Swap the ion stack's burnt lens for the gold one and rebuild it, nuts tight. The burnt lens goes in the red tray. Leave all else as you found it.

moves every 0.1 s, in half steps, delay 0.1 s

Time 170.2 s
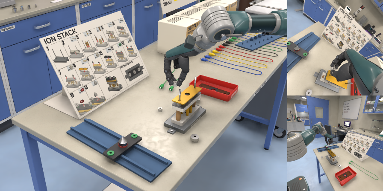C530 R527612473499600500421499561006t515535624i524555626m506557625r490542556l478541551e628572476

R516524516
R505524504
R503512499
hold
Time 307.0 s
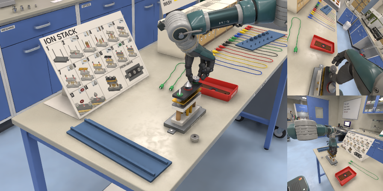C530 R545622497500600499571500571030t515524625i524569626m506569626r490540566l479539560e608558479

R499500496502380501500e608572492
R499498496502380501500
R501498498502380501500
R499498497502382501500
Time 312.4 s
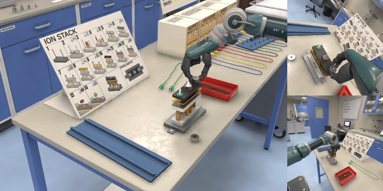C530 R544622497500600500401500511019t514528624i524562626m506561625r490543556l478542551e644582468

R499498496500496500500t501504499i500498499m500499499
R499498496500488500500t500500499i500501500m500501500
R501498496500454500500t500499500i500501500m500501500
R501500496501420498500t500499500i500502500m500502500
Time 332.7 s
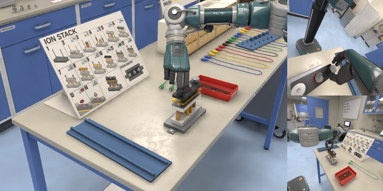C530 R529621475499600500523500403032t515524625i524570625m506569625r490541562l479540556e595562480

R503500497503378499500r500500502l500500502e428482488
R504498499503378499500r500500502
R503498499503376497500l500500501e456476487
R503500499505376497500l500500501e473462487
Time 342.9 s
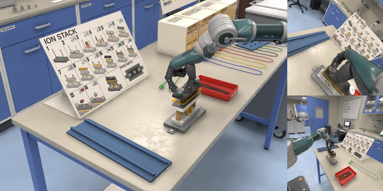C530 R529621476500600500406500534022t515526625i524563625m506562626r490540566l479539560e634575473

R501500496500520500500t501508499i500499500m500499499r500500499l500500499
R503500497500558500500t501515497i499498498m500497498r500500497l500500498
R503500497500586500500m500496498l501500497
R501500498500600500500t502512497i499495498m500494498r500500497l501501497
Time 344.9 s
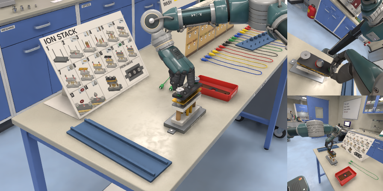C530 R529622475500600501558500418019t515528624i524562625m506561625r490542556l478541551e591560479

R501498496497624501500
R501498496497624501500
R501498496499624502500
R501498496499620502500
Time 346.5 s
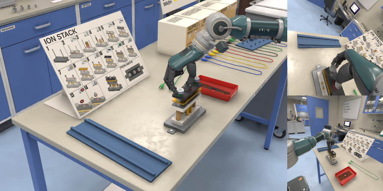C530 R529622476500600500401500488020t515527624i524563625m506562625r490542556l478541551e633575474

R501498496500430500500t499499500i500502500m500502500
R501498498500408500500t500498500i500502500m500502500
R501500496500392500500t500497500i500504500m500504500
R501500496502382501500e404460522
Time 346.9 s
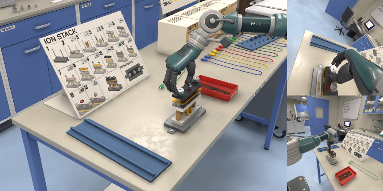C530 R529622476501600500420500440025t515525625i524565625m506565625r490542556l478541551e623571477

R501498496502378501500t500499500m500504500r500499502l500499501
R501496496502378501500i500501500r500499504
R503500497501378498500r500499503l501498505
R503500497503378499500i500501500r500499506l501499504e396474496
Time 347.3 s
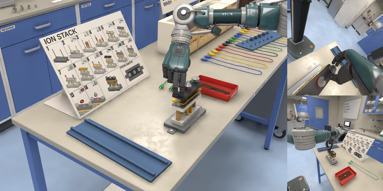C530 R529621475499600500496500400030t514524625i524568625m506569625r490541559l478540552e601564480

R503500499503378499500
R504498499503378499500r500499504l500500502
R504500499503378497500r500500502e441484488
R504500499505378497500r500500502l500500502e456474487
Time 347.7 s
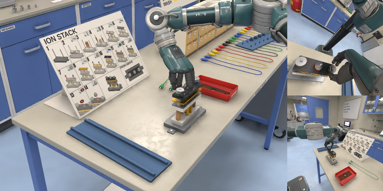C530 R529622475499600499575500434031t514524625i524569625m506569625r490540564l479539557e585560478

R502498501504378499500
R502498501504378499500l500500502e489466490
R502498501504378499500
R503498499504378499500e528474499
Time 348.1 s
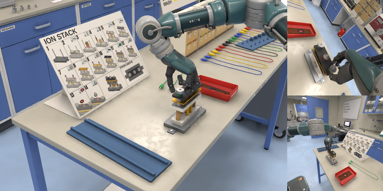C530 R529622476500600500598501518031t514524625i524569625m506569625r490540566l478539559e583554476

R503500499502378501500
R500498500502378501500
R499498497502378501500
R499498497502380501500
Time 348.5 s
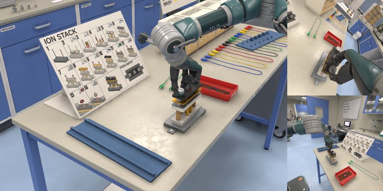C530 R529622476500600499548501588031t514524625i524569625m506569625r490540566l478539560e596554478

R499500497502380501500
R499500496502380501500e629576499
R499498496502384501500
R501498498502388501500
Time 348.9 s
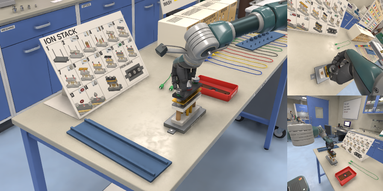C530 R529622476501600499463501593031t514524625i524569625m506569625r490540566l478539560e620567478

R499496497501396503500
R501498498501404503500
R501498498499424504500
R500498500499460504500
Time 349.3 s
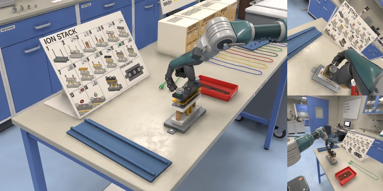C530 R529622476501600501410501544031t514524625i524569625m506569625r490540566l478539560e634576474

hold
hold
hold
R501498496500500500500
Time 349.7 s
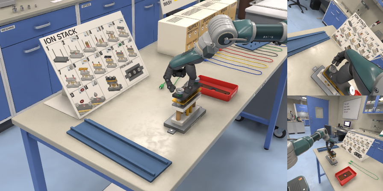C530 R529622476500600500406500534031t514524625i524569625m506569625r490540566l478539560e634576473

Rt501503500i500499501m500499501
Rt501506500i500496501m500496501
Ri500495500m500495500
Rt500502500i500493500m500494500
Rt500500499i500493500m500494500
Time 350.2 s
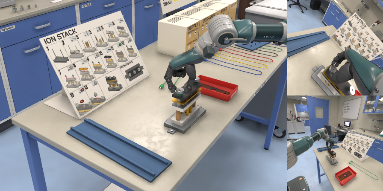C530 R529621476500600500406500534023t515527625i524565626m506565626r490540566l478539560e634576473

Ri500494500m500499500
Rt500507499i499498499m500498499
Rt501513497i499497498m500496497r500500497l501500498
R501500496500504500500t501513497
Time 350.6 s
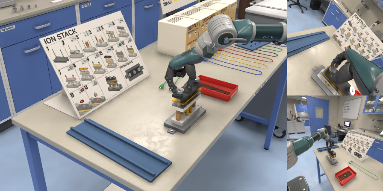C530 R529621476500600500406500534020t515527624i524561626m506563626r490540566l478539559e634576473

R501500498500534500500i499495498m500495498r500500497l501501497
R501500498498570499500r500500497
R501500498498592499500r500500497l500500498
R501500498500604500500t501511497i499494498m500493497r500500497l500500498
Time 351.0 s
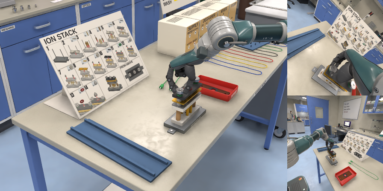C530 R529622476500600499422501563019t515529624i524562625m506563625r490540562l479540556e628573476

R503500499500610500500t502513497i499493498r500500497l500500498
R503500499498616499500t502514496m500492497l500501498e382448517
R503500499499622497500i498493498r500501498l500501498e377442509
R503500499501624498500m500493498r500501498l500501498
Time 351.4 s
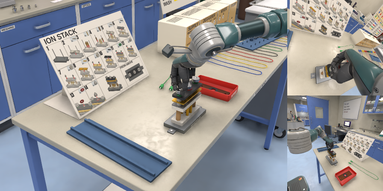C530 R529622476499600499492501600019t515529624i524561625m506563625r490540559l479541553e606562480

R503500497499624497500l500501498e394472494
R503500497499624497500e410464486
R503500497499624497500t502515496r499501499e429468484
R503498497498622499500
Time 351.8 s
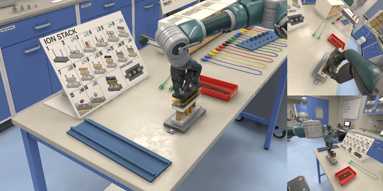C530 R529622476499600501573500568019t515528624i524561625m506563625r490541557l478542551e586555477

R503500497497622501500e465494492
R502500494498622499500r500502499
R502498494498624499500e496506501
R501500496497624501500
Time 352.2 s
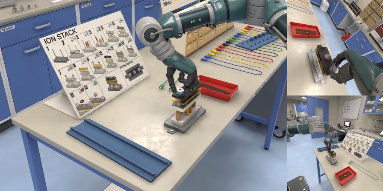C530 R529622476500600501599500485019t515528624i524561625m506562625r490543556l478542551e582555477

R499500496499622502500
R499498496499622502500
R499498496499622502500
R499498496499622502500
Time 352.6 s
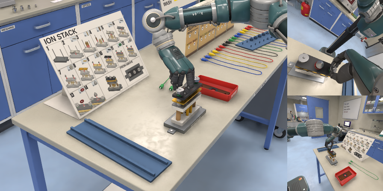C530 R529622476501600501550500413019t515528624i524561625m506563625r490543556l478542551e593559479

R499498496499622502500
R501498498499622502500
R501498498499622502500
R499498497499618502500
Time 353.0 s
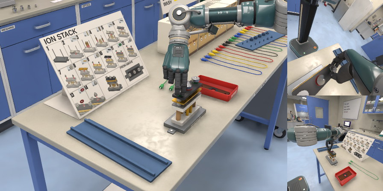C530 R529622476501600501463501407019t515529624i524561625m506563625r490543556l478542551e615566479

R499498497499612502500
R501498498499604502500
R501498498499596502500
R499498497499580502500
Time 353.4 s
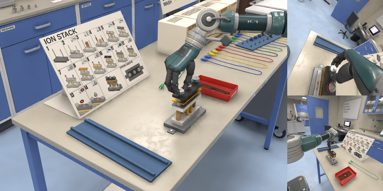C530 R529622476501600500408501461019t515529624i524561625m507563626r490543556l478542551e631574475

R499498497499546502500
hold
hold
R501498498500496500500t502513496i499494498
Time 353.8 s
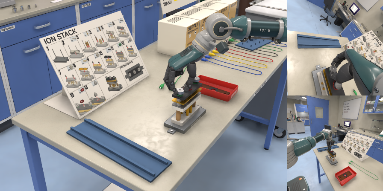C530 R529622476500600500401500489019t515528624i524561625m507563625r490543556l478542551e634576474

R501498496501488498500t501506499i500497499m500497499
R501498496501458498500t499500500i500501500m500501500
R501498496501426498500t499499500m500501500
R501500496500404500500t499498500i500502500m500502500
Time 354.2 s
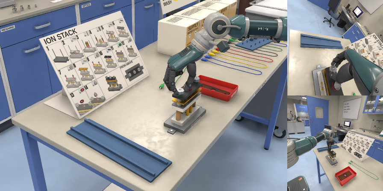C530 R529622476501600500405501468021t516527625i524562625m507564626r490543556l478542551e630573475

R501500496500392500500t499498500i500502500m500502500
R501500496500384500500t500497500i500504500m500504500
R501498496500380500500i499506500m500504500r500498504l501498502
R502498494500378500500t500499500i500504500l500499503
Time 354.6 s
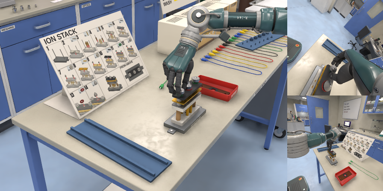C530 R529622476500600500456500410028t515524624i524566626m507567626r490543556l478542551e612567480

R502498494501378498500i500502500r500498507l500498506e389472503
R503498497503378499500r500500504l500499504e394468496
R503498499503380499500r500500504l500500502
R503498497503380497500l501500502
